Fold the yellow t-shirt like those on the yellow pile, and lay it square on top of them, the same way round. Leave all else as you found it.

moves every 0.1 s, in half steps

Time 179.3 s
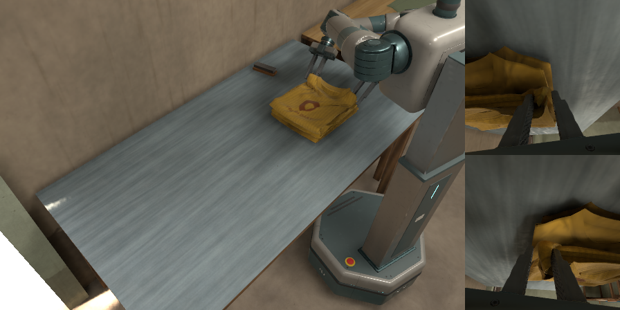C546 R588776642457568441576493436032e698712660 L633777598442568456566507425032e601688611

R505490542510500491500 L543494505508500492500
R513486542510500491500 L541490514510500489500
R520484536512500489500 L538486519512500489500
R523482531512502489500 L533482522512500489500
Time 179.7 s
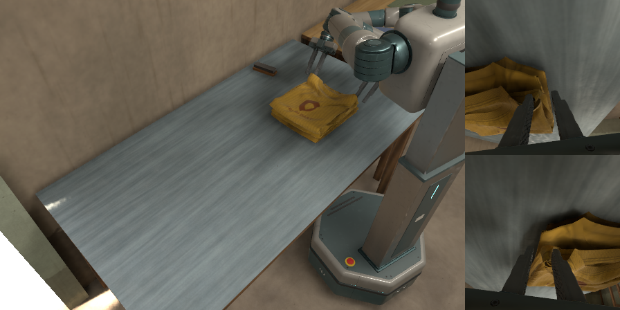C546 R590774650461574446576493435032e697707662 L640775601446574460566508425032e603686611

R524480529513500488500 L531478523513500488500
R526478526513500488500 L528476522513500488500
R525472524513500486500 L526472522513500488500
R519470518511500487500 L521472517512500489500
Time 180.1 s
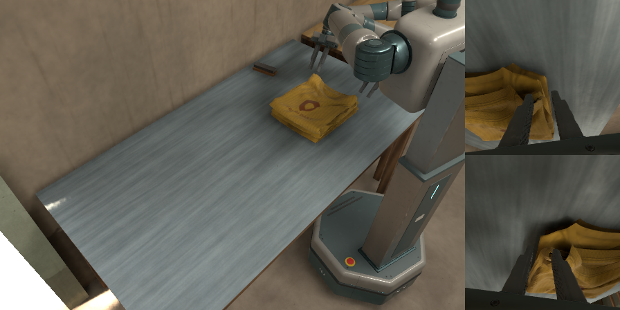C546 R595771655466581452575492434032e698701665 L645771605451580466567509426032e603682612

R513466511511500487500 L516468512511500487500
R507466504513500488500 L508466506513500486500
R504466499513500488500 L502464501513500486500
R501462498513500488500 L499464498513500488500
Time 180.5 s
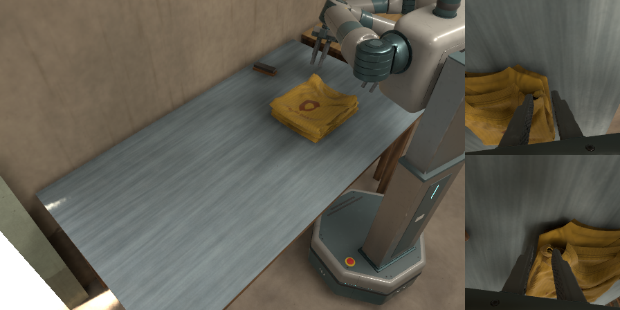C546 R596765656472586458574492434032e698694667 L647765607458586472567509426032e598677613

R499460496511500487500 L499462496512500489500
R499458496511500487500 L497458497512500489500
R497456495512500489500 L495456497512498489500
R496452493513500488500 L491452498512500489500
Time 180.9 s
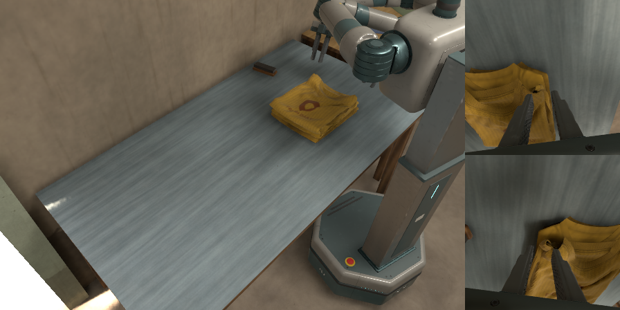C546 R596758656478591464574491433032e695687669 L646758607464591479568510427032e591671613

R496450493513500488500 L489450499512500489500
R496448491513500486500 L489448497511500487500
R495448489511500487500 L486446495512500489500
R493448487512500489500e465450501 L484448494512500489500
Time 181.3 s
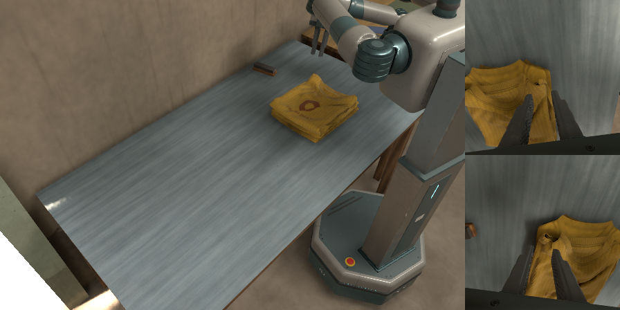C546 R595749655485595471573491432032e690679670 L644749607471595486568510428032e583664612

R492452486510500489500 L486452493510500491500
R495458487508500492500 L488462493508500492500
R495468489507498494500 L492470492
R496480493 L494482493503500497500
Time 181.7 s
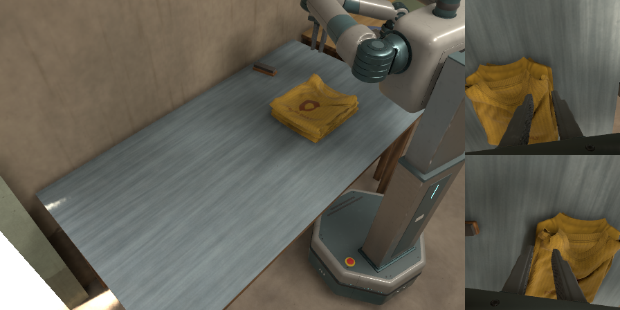C546 R594743653490597476573491432032e686672670 L642743606475596490569510428032e577659610

R497490497501500498500
hold
hold
hold
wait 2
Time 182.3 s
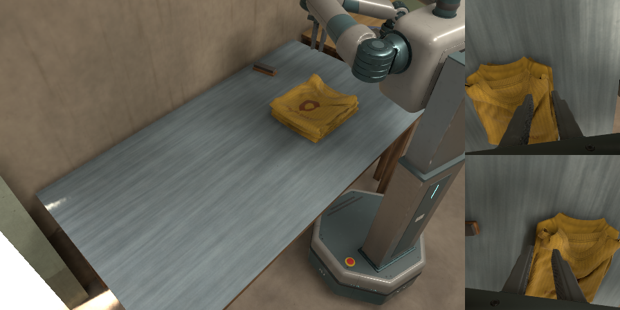C546 R594742653491597476572490432032e685671670 L642742606476597491569511428032e576658610

hold
L497498497
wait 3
R493490489499500502500 L492490492498500501500
R485480481495500505500 L483480484495498503500
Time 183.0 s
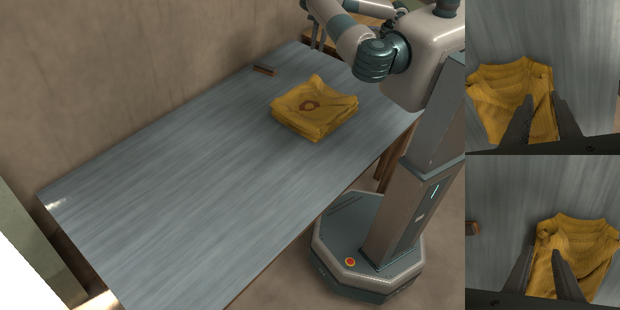C546 R594742653490597476572490432032e685671670 L642742606475596490569510428032e576658610

R473468470492500508500 L472466472491498506500
R465458460490500511500 L463454462488500511500
R458446451487498512500 L455446454487500514500
R455440446485498514500 L450440453485500514500
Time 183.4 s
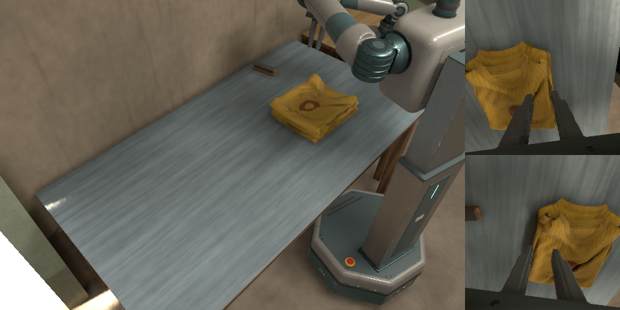C546 R588735647485594470573491432032e683670669 L636735600470594485569510428032e574654609

R455440448485498514500 L450442453485500514500
R458446451487500514500 L456446458485500512500
R465456462488500511500 L464456464487500512500e487466491
R475466469490500509500 L474466472490500509500e496456491
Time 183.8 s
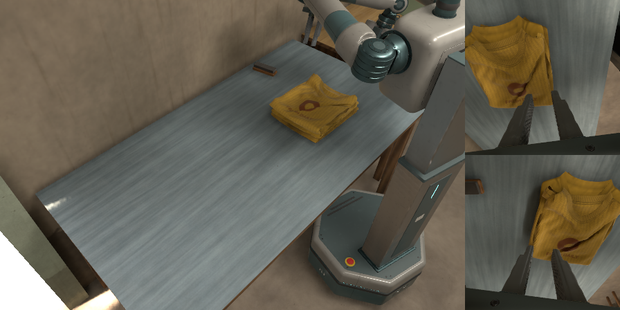C546 R581726639478590463574491434032e681670669 L628726593464590477568509427032e570647607

R487480481 L483478484
R495490489 L494490491
R498496494
hold
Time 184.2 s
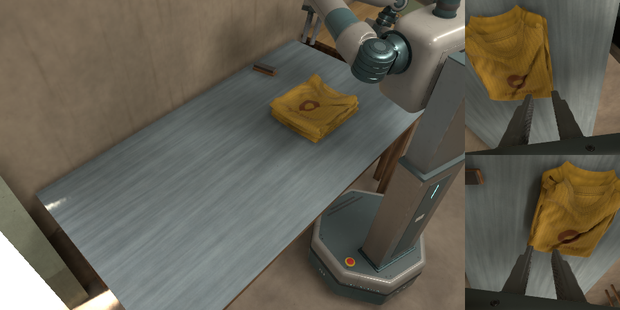C546 R579724637476589460574491434032e680670669 L626723591462589475568509427032e570643606

hold
R497510488499500502540
R492524479496502507540
R486544469491502513540
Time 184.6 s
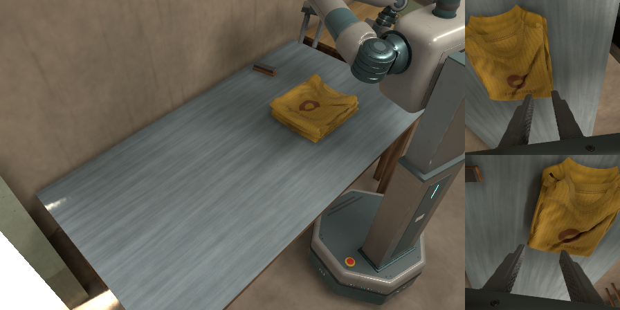C546 R578726635473587459574491434072e680672668 L626723591462589475568509427032e570643606

R481556459486502516514
R479564452483502521500
R479568443481502524500
R483568436481504524500
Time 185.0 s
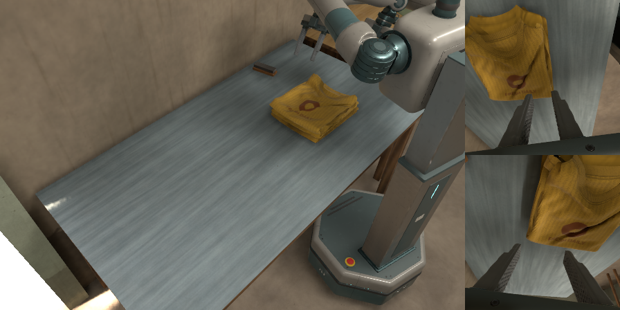C546 R575738627463579451575494434075e684685667 L626723591462589475568509427032e570643606

R485566434481504524500
R486558429481504524500
R487552427481504524500e524584475
R490548422483502521500
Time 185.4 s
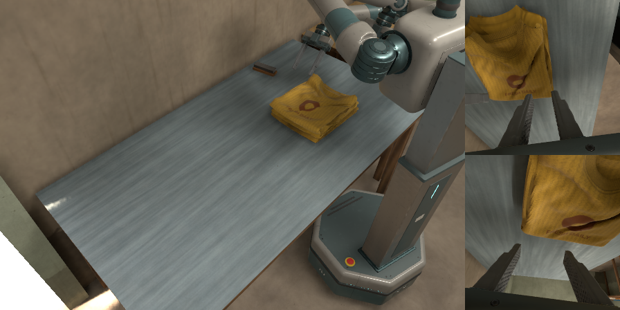C546 R572748615452567444574497433075e688701664 L626723591462589475568509427032e570643606

R494546415482502519500
R499542409484502519500
R504538406484504519500
R510534404484504519500
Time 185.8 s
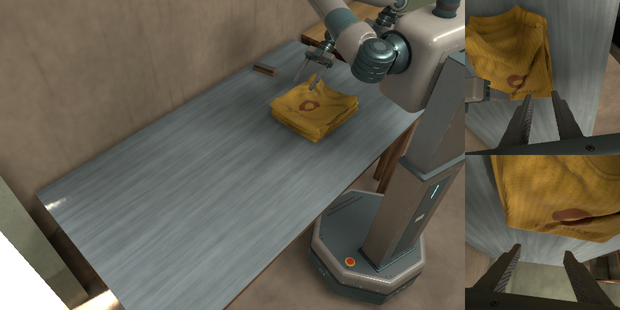C546 R572756600444555438573498432075e692714658 L626723591462589475568509427032e570643606

R516534403484504519500
R521532406486502516500
R524532411487502514500
R526532419489502513500
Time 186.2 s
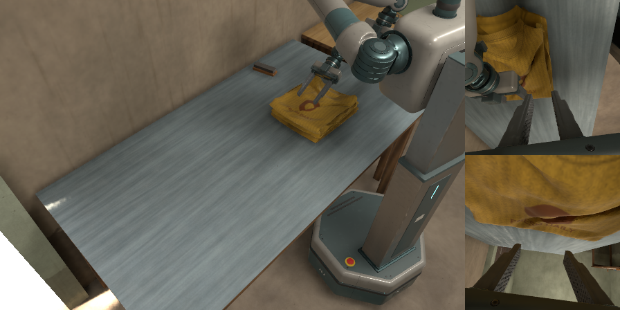C546 R576762584438544435572499431075e698726651 L626723591462589475568509427032e570643606

R528530426490502511500
R525526440492502508500
R519518454496502507500
R511510472
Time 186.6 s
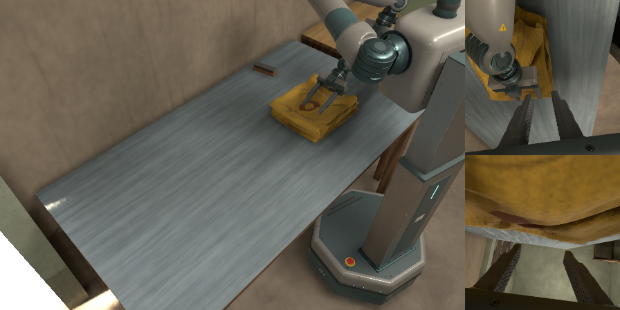C546 R580766574435538434571500430075e704735645 L626723591462589475568509427032e570643606

R505504486499500502500
hold
hold
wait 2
R499504498
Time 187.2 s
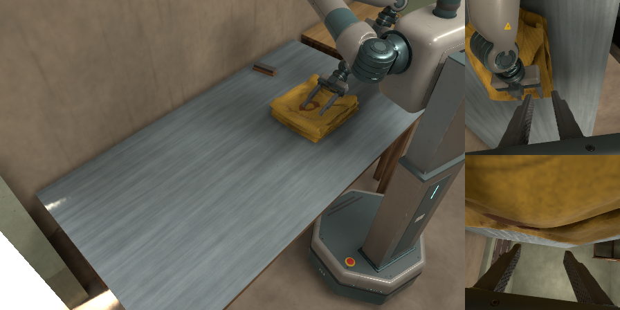C546 R580766574435537434571500430075e704736644 L626723591462589475568509427032e570643606

R499508498
R499512498
R499514498
R499514498
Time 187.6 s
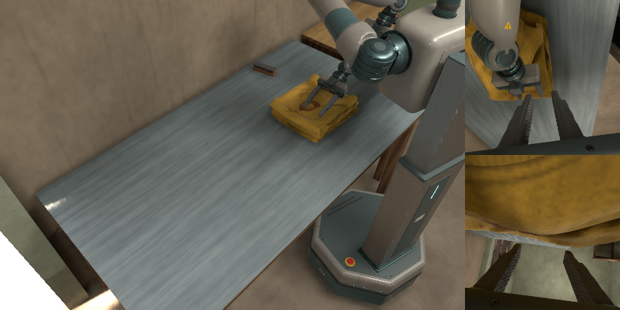C546 R580768574435537434571500430075e705737643 L626723591462589475568509427032e570643606

R499514498
R501512498e496500501
R501512498e496500501
R499514498e498502499
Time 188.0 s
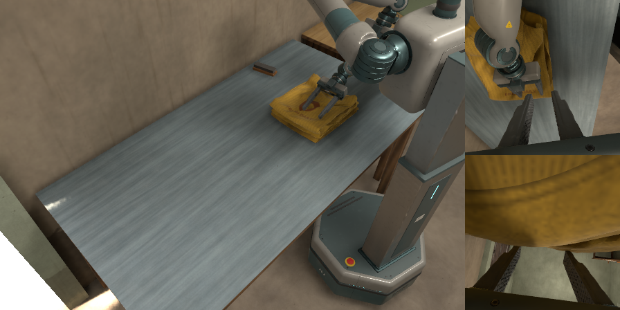C546 R580771574435537434571500430075e705737643 L626723591462589475568509427032e570643606

R499514496e498506494
R501514496e498506492
R501514496e500506492 L499498496
R501514498e500506494
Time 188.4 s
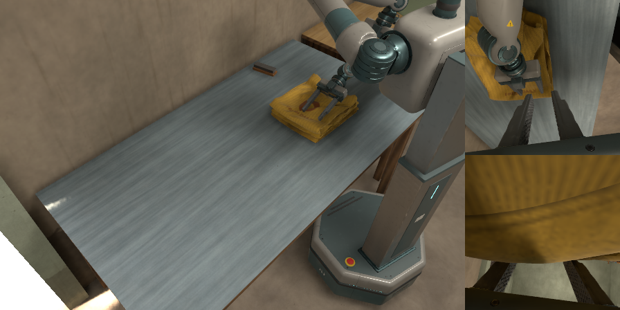C546 R580774574435537434571500430075e705738642 L626723591462589475568509427032e570643606

R501514498e500508492
R501514498e500508492
R501514496e500508492
R499514496e498508492
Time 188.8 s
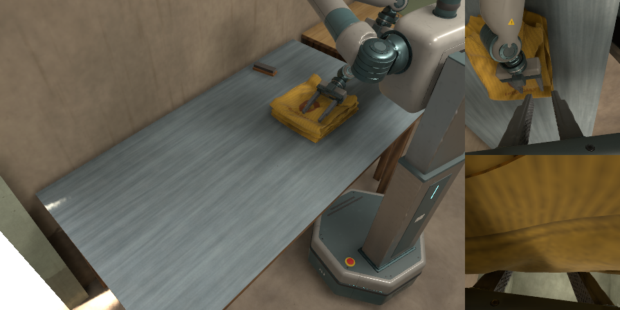C546 R580776573435537434571500430075e705739640 L626723591462589475568509427032e570643606

R499514496e498508492
R499514496e498508492
R498516494e498508492
R499498498
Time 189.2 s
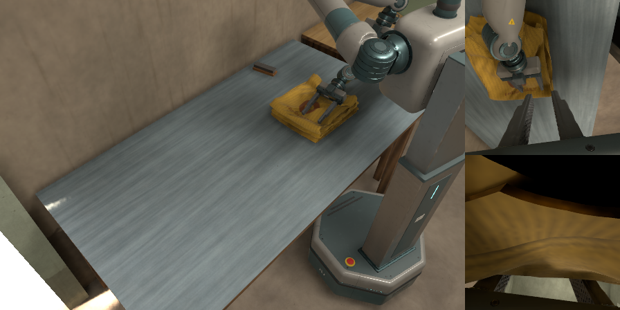C546 R580778573435537433571500430075e705740639 L626723591461589475568509427032e570643606

hold
hold
R499500496
hold
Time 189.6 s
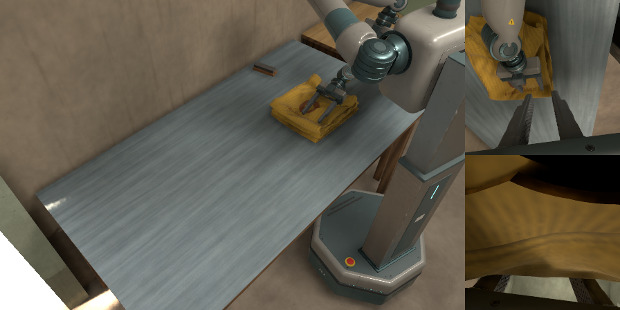C546 R580777573435537433571500430075e705740640 L626723591462589475568509427032e570643606

hold
R499486496502500499540
R499470496502500499540
R498448501502500499540
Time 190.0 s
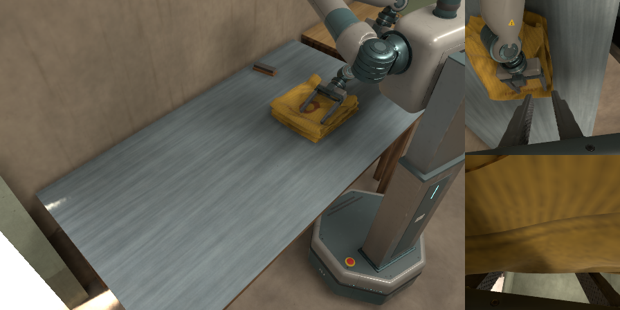C546 R580775573435537434571500430115e705739641 L626723591462589475568509427032e570643606

R497434505502500499513
R494430516505498495500
R489432530508498492500
R479440555511496487500
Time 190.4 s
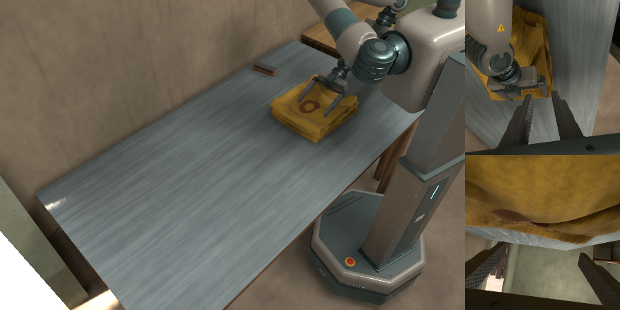C546 R579764576436541434572500430128e702732648 L626723591462589475568509427032e570643606

R474448575512496484500
R471452588514496484500
R474454590514496484500
R480454588516496483500
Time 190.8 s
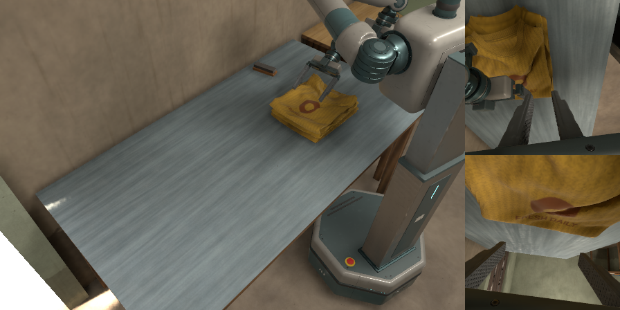C546 R575756591442551437573498432128e696719656 L626723591462589475568509427032e570643606

R485456585516498481500
R491454583516498481500
R493454583518498481500
R497452583518498481500
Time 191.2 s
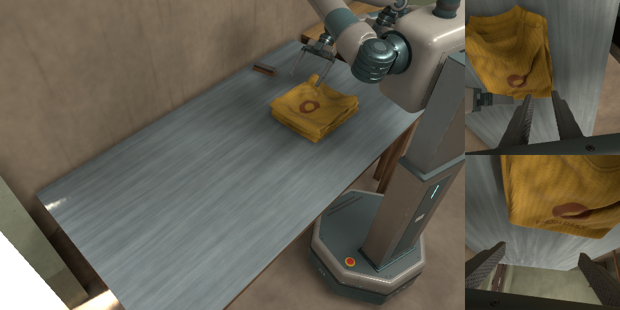C546 R573748606450563441574497433128e690706662 L626723591462589475568509427032e570643606

R502450580518498481500e472414526
R506448577518498481500
R509444572518498481500
R510438568517498479500
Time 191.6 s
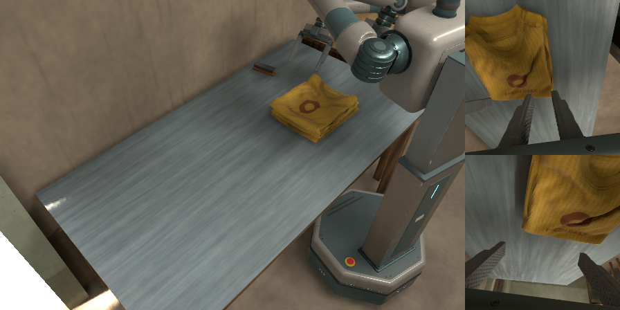C546 R573739620458574448574495433128e686691666 L626723591462589475568509427032e570643606

R513434565517498479500
R514434560515498479500
R516436552514498482500
R515446540511498487500
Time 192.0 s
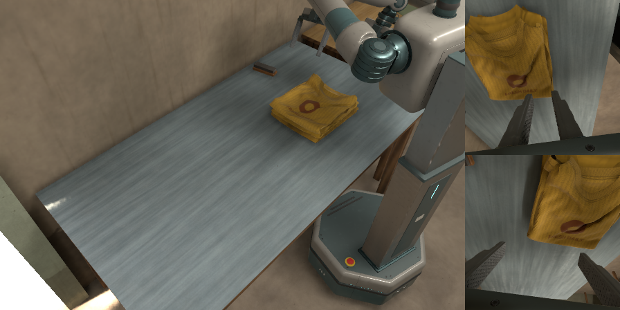C546 R576728631468583454574492434128e682677668 L626723591462589475568509427032e570643606

R512458530510498489500
R508476516
hold
hold
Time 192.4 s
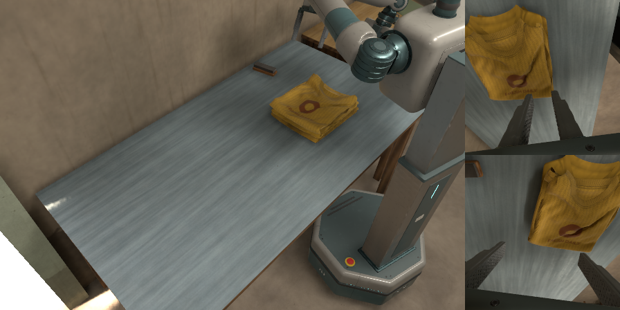C546 R578723636473586457575491434128e681671669 L626723591462589475568509427032e570643606

R499498498
hold
R499500496500500500460
R498510492499500502460
R497524488496500507460
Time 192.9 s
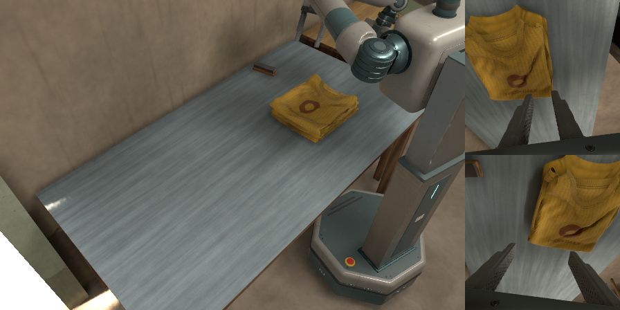C546 R577724635472586457575491434086e681672668 L626723591462589475568509427032e570643606

R497544482491502513467
R500558475488502516500
R502570468485504521500
R503572464483502523500
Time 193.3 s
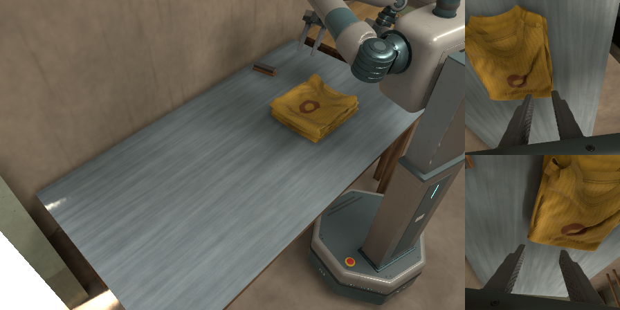C546 R577734631463579451575494434060e686682668 L626723591462589475568509427032e570643606

R503574458481504524500
R504570453481504524500
R509568448481504524500
R512562443483504521500
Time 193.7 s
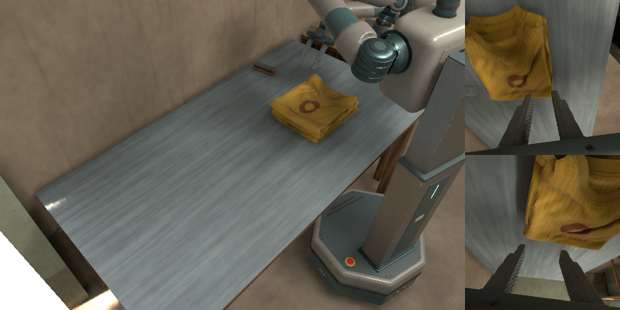C546 R578747623452567444574497433060e694699665 L626723591462589475568509427032e570643606

R518560435483502521500
R523556430483502521500e552580468
R527554429483502521500
R529552428484504519500
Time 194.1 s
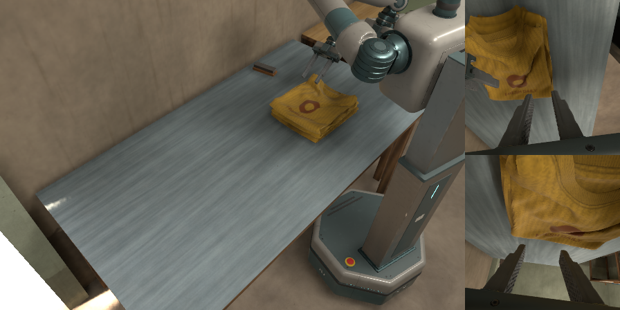C546 R582757612443555438573499432060e704713660 L626723591462589475568509427032e570643606

R533552429486504516500
R536550431487502514500
R537544437488502511500
R537538445492502510500
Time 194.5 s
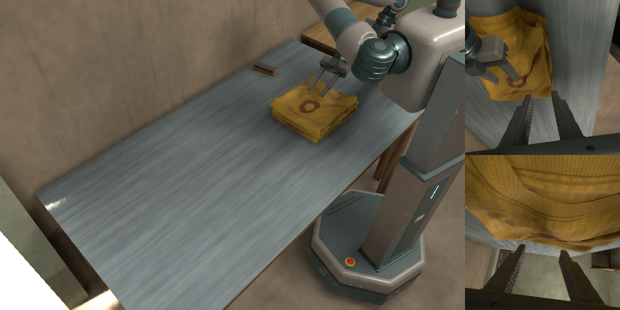C546 R588766601438545435572500431060e713725653 L626723591462589475568509427032e570643606

R532530456494502508500
R524522467495502505500
R515512478497500503500
hold
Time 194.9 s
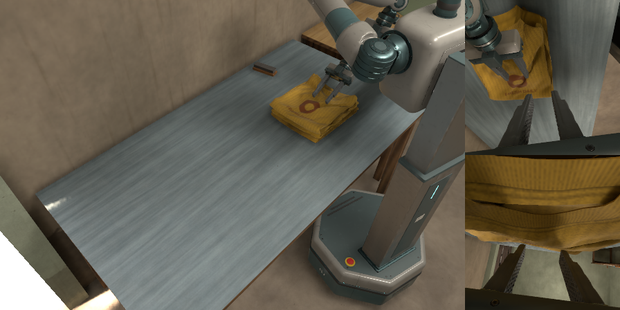C546 R593769595436541435571500430060e719731648 L626723591462589475568509427032e570643606

hold
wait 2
R499502498
R498506499
R497510497
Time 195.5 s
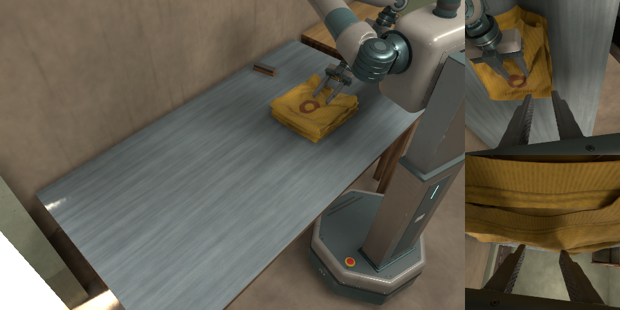C546 R593770596436541435572500430060e719731648 L626723591462589475568509427032e570643606

R497512497
R498512499500502500500
R498512499
R499510498
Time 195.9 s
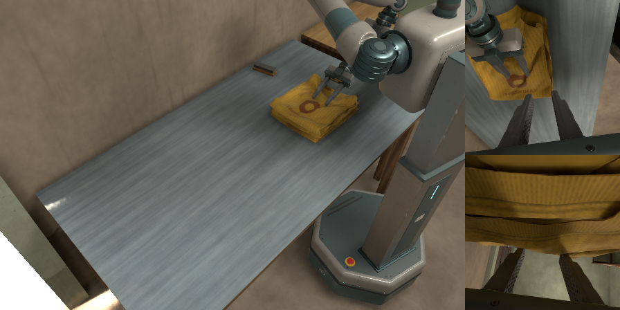C546 R592773596436541435571500430060e719732647 L626723591462589475568509427032e570643606

R499512496500500500500
R499512496
R497512497
R499512498
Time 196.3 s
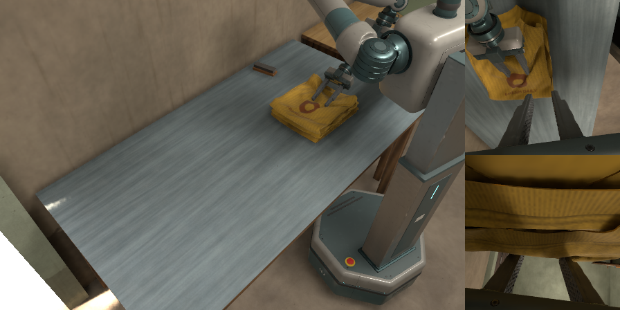C546 R592775595436541435571500430060e719733646 L626723591462589475568509427032e570643606

R499512498
R499514498
R498514499
R498514499
